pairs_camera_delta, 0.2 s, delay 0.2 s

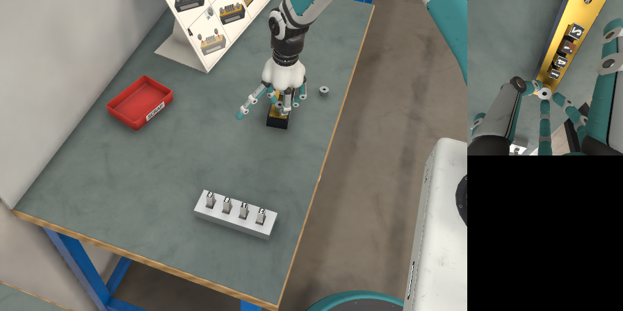R 120 -133 1184, 1 61 79, 71 55 -43, 27, tips 0 -21 147, 113 -36 129, 13 18 147, -13 18 147, -113 -37 129. Base. Camera 1783, 0 -61 -80

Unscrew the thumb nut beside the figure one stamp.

position x=+0 y=+0 z=+0 rotation rx=+0.0 ry=+0.0 rz=-0.1 grip=-21 thumb thumb_x=+0 thumb_y=+8 thumb_z=-1 index index_x=+0 index_y=-1 index_z=+0 middle middle_x=-3 middle_y=-4 middle_z=+0 ring ring_x=+3 ring_y=-4 ring_z=+0 little little_x=+0 little_y=+0 little_z=+0 | base forward=+0 left=+0 turn_left=+0.0
